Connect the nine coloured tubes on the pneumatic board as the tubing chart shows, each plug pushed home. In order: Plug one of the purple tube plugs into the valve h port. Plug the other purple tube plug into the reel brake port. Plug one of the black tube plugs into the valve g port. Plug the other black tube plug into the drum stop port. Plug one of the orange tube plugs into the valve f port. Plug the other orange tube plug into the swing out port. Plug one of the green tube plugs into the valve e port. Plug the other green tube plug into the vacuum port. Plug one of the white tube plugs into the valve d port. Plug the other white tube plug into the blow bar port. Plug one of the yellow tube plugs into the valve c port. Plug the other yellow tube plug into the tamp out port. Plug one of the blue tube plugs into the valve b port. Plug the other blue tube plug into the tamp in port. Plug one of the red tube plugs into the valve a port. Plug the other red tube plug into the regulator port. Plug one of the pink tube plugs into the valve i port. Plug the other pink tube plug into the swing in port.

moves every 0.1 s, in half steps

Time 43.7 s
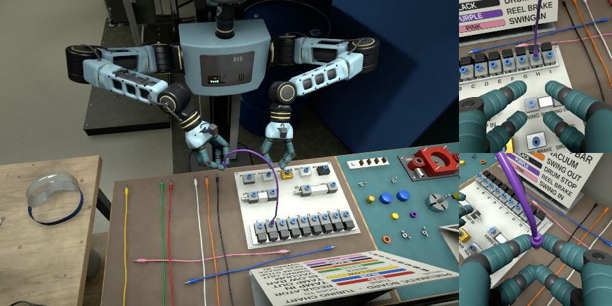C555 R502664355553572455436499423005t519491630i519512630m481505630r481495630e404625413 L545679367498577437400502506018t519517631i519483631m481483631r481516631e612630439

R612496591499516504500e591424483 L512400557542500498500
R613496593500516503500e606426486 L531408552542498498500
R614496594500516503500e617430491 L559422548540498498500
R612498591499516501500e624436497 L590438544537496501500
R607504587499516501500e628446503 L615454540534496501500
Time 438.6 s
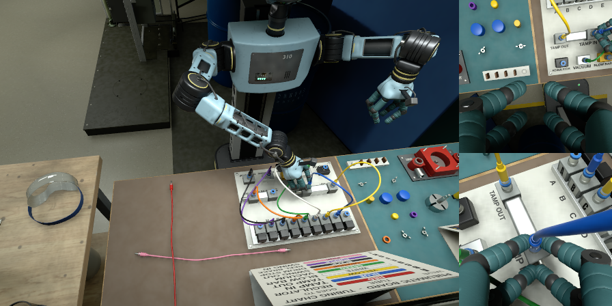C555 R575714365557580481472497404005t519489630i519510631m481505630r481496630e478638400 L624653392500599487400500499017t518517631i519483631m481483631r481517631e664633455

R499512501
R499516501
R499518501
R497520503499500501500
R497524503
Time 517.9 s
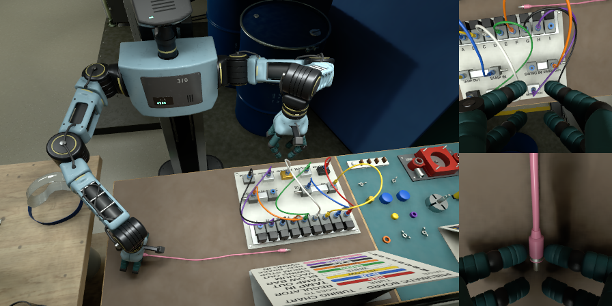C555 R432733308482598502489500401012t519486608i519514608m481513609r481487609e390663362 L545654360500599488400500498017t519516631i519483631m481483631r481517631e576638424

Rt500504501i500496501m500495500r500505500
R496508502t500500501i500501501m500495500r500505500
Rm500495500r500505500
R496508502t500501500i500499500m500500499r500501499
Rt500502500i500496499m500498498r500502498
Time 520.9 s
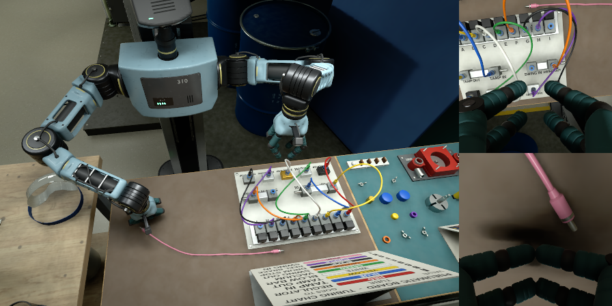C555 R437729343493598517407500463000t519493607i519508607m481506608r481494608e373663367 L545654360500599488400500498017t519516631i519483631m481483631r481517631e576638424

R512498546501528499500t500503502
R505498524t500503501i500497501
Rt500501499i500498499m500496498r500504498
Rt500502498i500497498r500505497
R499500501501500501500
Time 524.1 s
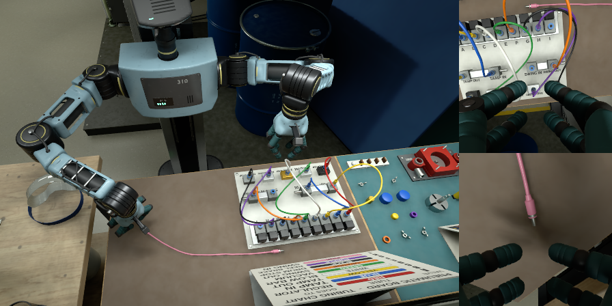C555 R428716331486598513435500424021t519481609i519519609m481518609r481482609e372658367 L545654360500599488400500498017t519516631i519483631m481483631r481517631e575638424

R476504476500464500500
R481504482499474501500
R490502491499484501500
hold
hold
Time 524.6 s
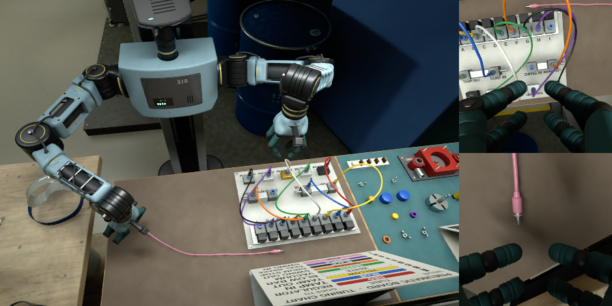C555 R425717327483598510449500414021t519481609i519519609m481518609r481482609e372658367 L544654360500599488400500498017t519516631i519483631m481483631r481517631e575638424

hold
hold
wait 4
R512500508500502500500 Le501492501
R522500515499506499500
R533498520499508499500
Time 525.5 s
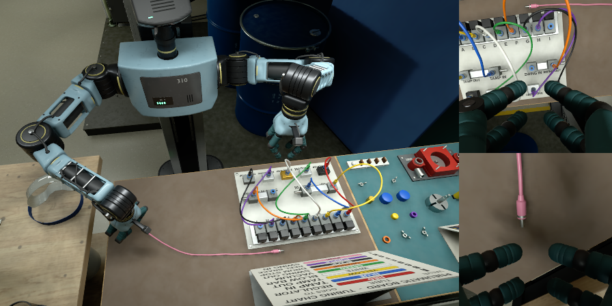C555 R427717328483598510448500415021t519481609i519519609m481518609r481482609e373657366 L544654360500599488400500498017t519516631i519483631m481483631r481517631e576637425

R533500520500508500500
R525498515
R513500509
hold
hold
hold
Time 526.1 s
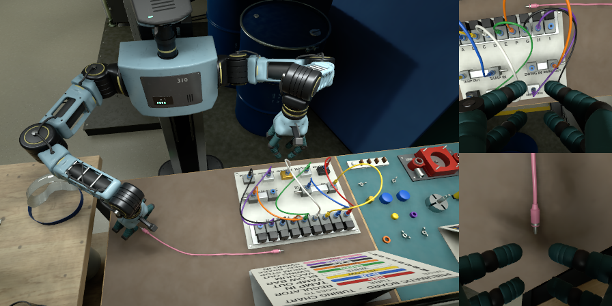C555 R431717331484598510446500416021t519481609i519519609m481518609r481482609e375658365 L545654360500599488400500498017t519516631i519483631m481483631r481517631e576637425

hold
R499516501
R497536503
R497564503
R497580503499500499500
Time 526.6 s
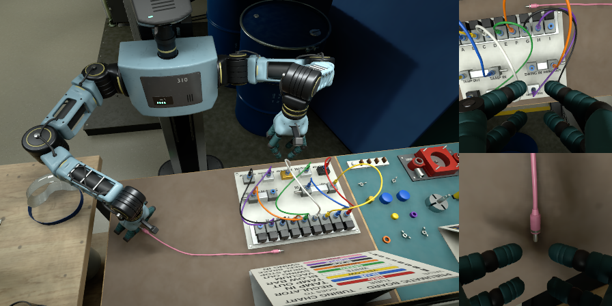C555 R431723331483598511446500416021t519481609i519519609m481518609r481482609e375660365 L545654360500599488400500498017t519516631i519483631m481483631r481517631e576637425

R497576503
R497558503
R499532501
hold
hold
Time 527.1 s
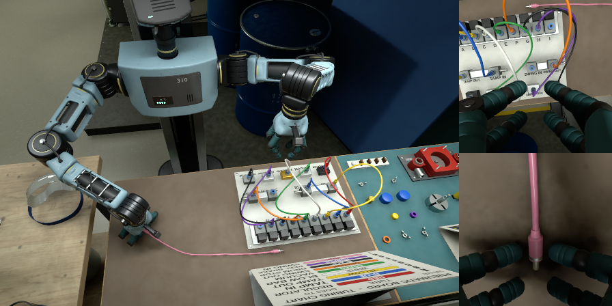C555 R431733331484598510446500416021t519481609i519519609m481518609r481482609e376665366 L545654360500599488400500498017t519516631i519483631m481483631r481517631e576637425

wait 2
R499502501
R499506501
R497508503
Rt500505500i500495500m500495500r500505500
hold
Rm500495500r500505500
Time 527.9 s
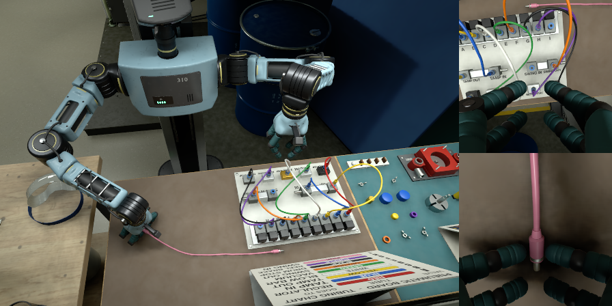C555 R431733331485598510446500416014t519485608i519515608m481515609r481486609e376665366 L545654360500599488400500498017t519516631i519483631m481483631r481517631e576637425

Rt500504501i500496501m500495500r500505500
Rt500504501i500496501m500495500r500505500
R499508501t500504501i500496501m500495500r500505500
Rt500499501i500501501m500495500r500505500
R499508501m500495500r500505500
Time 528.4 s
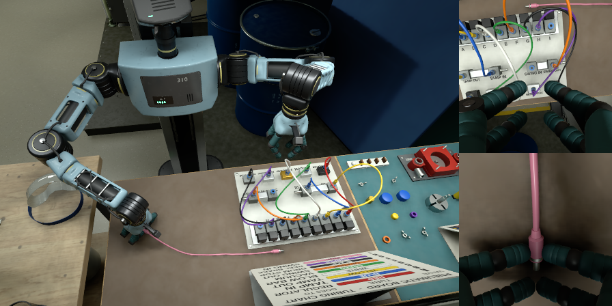C555 R431733331485598509446500416008t519489608i519513608m481508609r481493609e376665366 L545654360500599488400500498017t519516631i519483631m481483631r481517631e576637425

Rt500501499i500498499m500499498r500501498
R499506501t500503499i500496498m500498497r500502497
Ri500496499
hold
hold
R499500501e506492497
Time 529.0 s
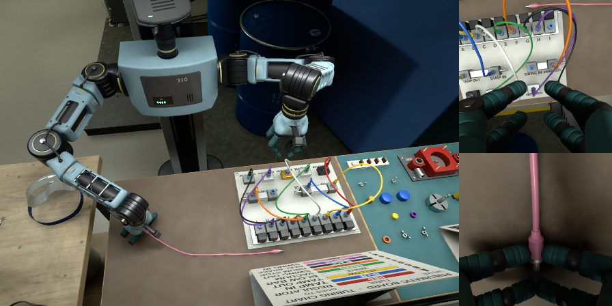C555 R431733331485598510446500416007t519489608i519512608m481507608r481494608e376665366 L545654360500599488400500498017t519516631i519483631m481483631r481517631e576637425

Re508474494
Re514460491
Re518448489
R499498501
R499492501
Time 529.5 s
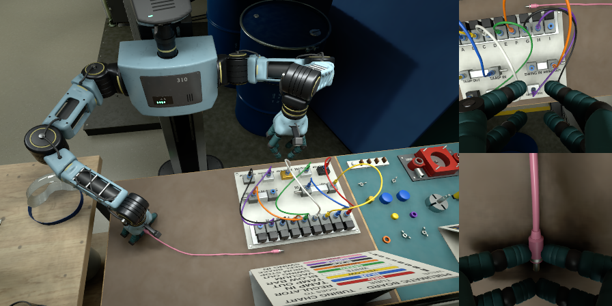C555 R431733331484598510446500416007t519489608i519512608m481507608r481494608e377658365 L545654360500599488400500498017t519516631i519483631m481483631r481517631e576637425

R499484501
R497480503i500496498m500498499r500502499
R496478507500504500500e499486499
R495482512501508501500e496488502
R494486524503518500500e492490503 Le499498499
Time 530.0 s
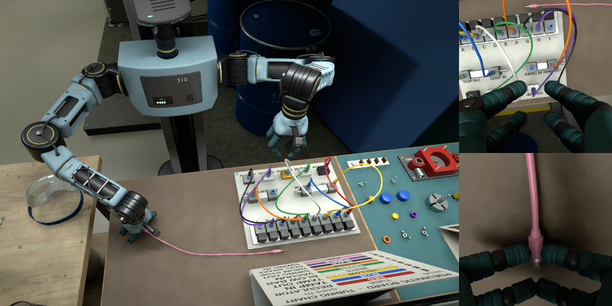C555 R431730331484598510445500417007t519489608i519512609m481507608r481494608e377655365 L545654360500599488400500498017t519516631i519483631m481483631r481517631e576637425

R496490537503528500500
R499492548503538500500
R505494554501546501500
R511496556500550500500
R515498557500552500500
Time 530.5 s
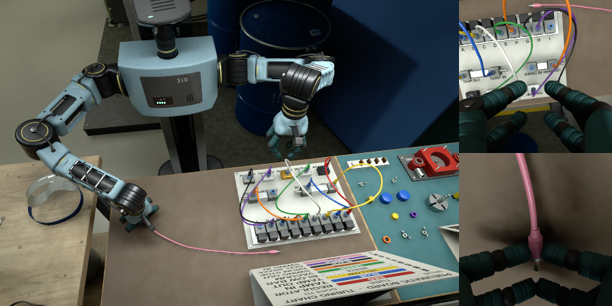C555 R431729340487598515425500434007t519489608i519512609m481507608r481494608e373654366 L544654360500599488400500498017t519516631i519483631m481483631r481517631e576637425

R518498560500554500500
R520500564503554500500
R521500568503552500500e486500506
R524500574501550499500e490498505
R526498578500548500500e490490505
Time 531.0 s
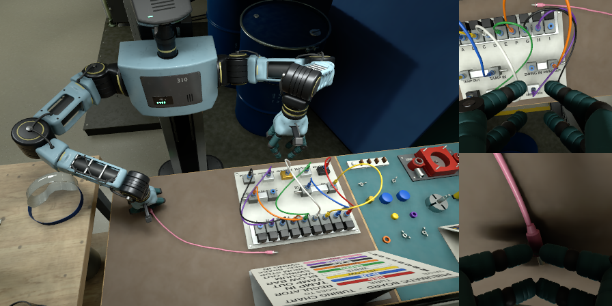C555 R436729353493598519406500465003t519491608i519510608m481507608r481494608e370654368 L544654360500599488400500498017t519516631i519483631m481483631r481517631e576637425

R528498582500544500500t500502500i500498499m500497499r500503499e499488501
R525498585500536500500t500500502i500501502m500500501r500500501e496488502
R517500570501526499500t500503502i500497502m500498501r500502501e499496501
R509500543501514499500t500504501e503498500
Ri500496501m500497500
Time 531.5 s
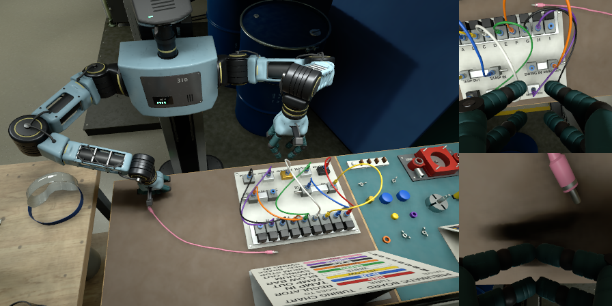C555 R440728367498598519401501488000t519494609i519507609m481507610r481494610e369652368 L545654360500599488400500498017t519516631i519483631m481483631r481517631e576637425

Rt500501499i500499499m500497498r500503498
Rt500502498i500497498m500496497r500504497
Rm500496497
R500492500t500501499i500498499m500497498r500503498
R498480496t500496500i500503500m500503499r500497499
R500458489t500490500i500509500m500510500r500490500
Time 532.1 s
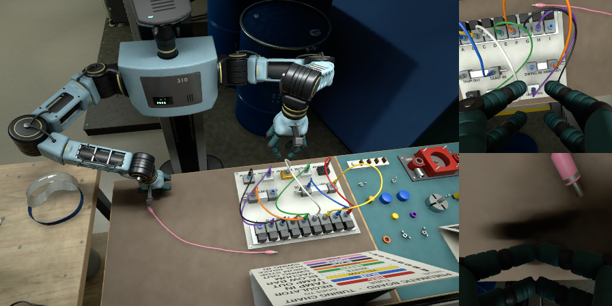C555 R441728368498598520401501488000t519493609i519507609m481507610r481493609e369652368 L545654360500599488400500498017t519516631i519483631m481483631r481517631e576637425

R502434480t500490500i500511500m500512500r500488500
R502424477t500492500m500509500
R500430479
R501448484t500498500
R500470492
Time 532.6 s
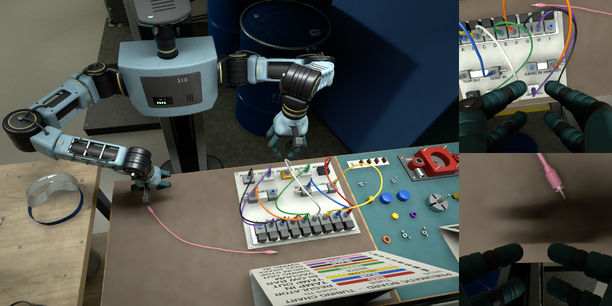C555 R441715363499598519401501488020t519482609i519518609m481518609r481482609e368647369 L545654360500599488400500498017t519516631i519483631m481483631r481517631e576637425

hold
hold
R499498501
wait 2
R496500499500494500500
R491502495500488500500
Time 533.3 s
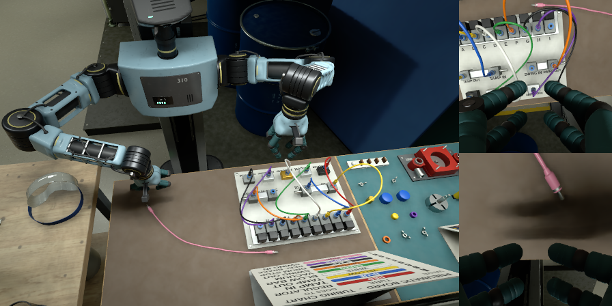C555 R441713363498598520401501488021t519482609i519518609m481518609r481481610e368647369 L545654360500599488400500498017t519516631i519483631m481483631r481517631e576637425

R482504487500474500500
R475504480499464501500
R469506474497454500500
R466506472497448500500e499498501
R466506469499446499500
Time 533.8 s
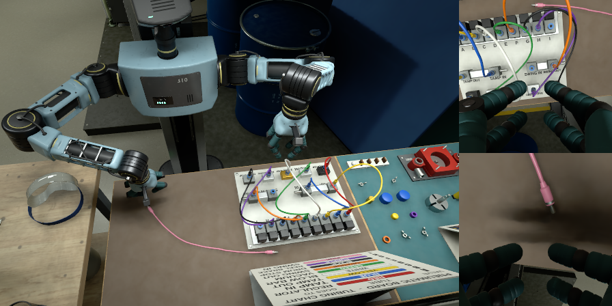C555 R437714358494598518407501464021t519482609i519518609m481518609r481481610e367648369 L545654360500599488400500498017t519516631i519483631m481483631r481517631e576637425

R466506469500444500500
R465508468499444501500
R467508467499444501500
R467508467499446501500
R469506469499450501500
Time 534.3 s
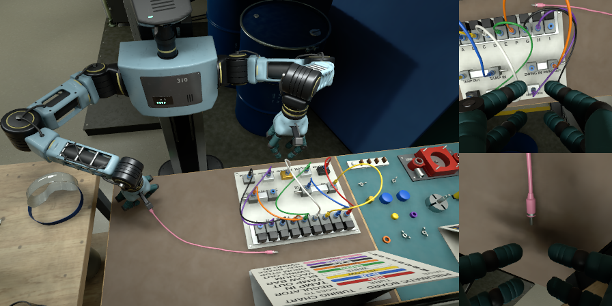C555 R430716351487598514427500431021t519482609i519518609m481518609r481481609e366648370 L545654360500599488400500498017t519516631i519483631m481483631r481517631e576637425

R475504474499458501500
R481504482500468500500
R488502489500480500500
hold
hold
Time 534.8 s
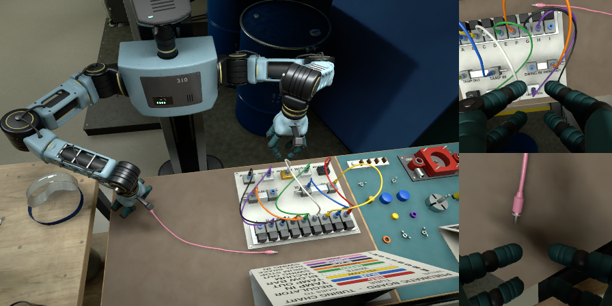C555 R426717347484598511444500417021t519482609i519518609m481518609r481481609e365649370 L544654360500599488400500498017t519516631i519483631m481483631r481517631e576637425

hold
hold
R506498505499508499500
R513498509499516499500
R526500516500528500500e519494491
R533500520500536500500
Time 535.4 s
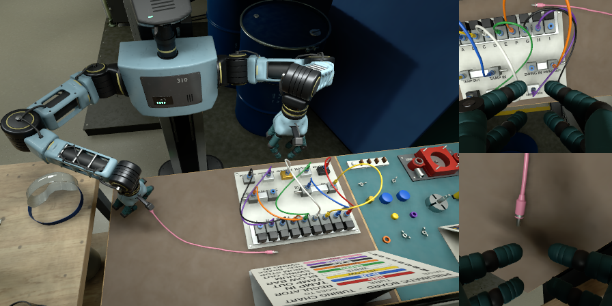C555 R428717348485598512438500421021t519482609i519518609m481518609r481481609e366648370 L544654360500599488400500498017t519516631i519483631m481483631r481517631e576637425

R533500520500536500500
R528498517500530500500
hold
R506500505500510500500
hold
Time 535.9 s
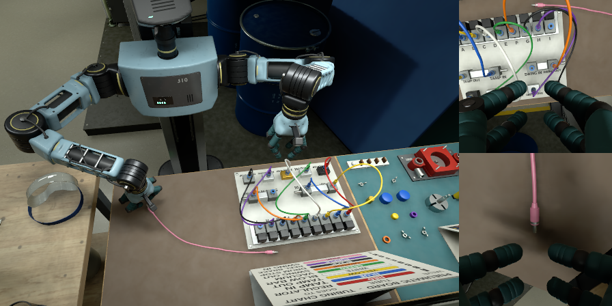C555 R433717351487598514425500434021t519482609i519518609m481518609r481481609e369648368 L545654360500599488400500498017t519516631i519483631m481483631r481517631e576637425

hold
hold
R500516503
R500536503
R499564501499498499500
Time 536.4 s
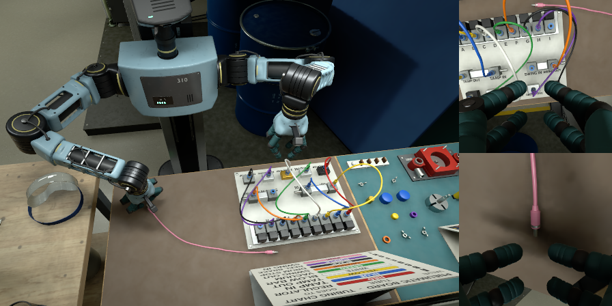C555 R434720351487598514425500434021t519482609i519518609m481518609r481481609e370649368 L545654360500599488400500498017t519516631i519483631m481483631r481517631e576637425

R499580501
R499576501
R499558501
R499534501
hold
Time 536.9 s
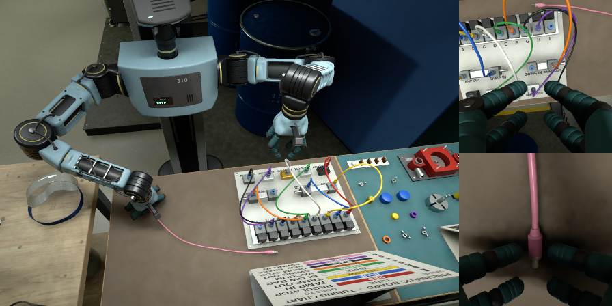C555 R434733351487598514425500434021t519482609i519518609m481518609r481481609e371655367 L545654360500599488400500498017t519516631i519483631m481483631r481517631e576637425

hold
R500500503500500500500
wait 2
R499500501t500499500
R499502501
R499504501
R499506501
R499508501t500504501i500495501m500495500r500505500
R499506501
